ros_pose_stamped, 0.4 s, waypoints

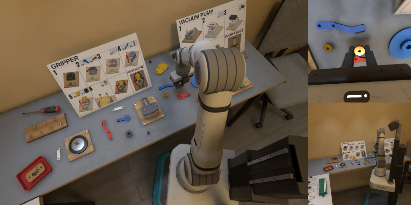R 161 -426 843, 1 0 -100, -81 -59 -1, 24. Base. Camera 196 114 1651, 10 -46 -88, -99 -14 -3
pose: {position: {x: 0.1609, y: -0.4264, z: 0.8427}, orientation: {x: -0.892, y: 0.452, z: -0.002, w: 0.003}}
gripper: {position: 0.0238}
base: {forward: 0.0000, left: 0.0000, turn_left: 0.000}

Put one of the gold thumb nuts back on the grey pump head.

pose: {position: {x: 0.1760, y: -0.4062, z: 0.9029}, orientation: {x: -0.944, y: 0.329, z: -0.002, w: 0.003}}
gripper: {position: 0.0145}
base: {forward: -0.0002, left: 0.0000, turn_left: 0.000}
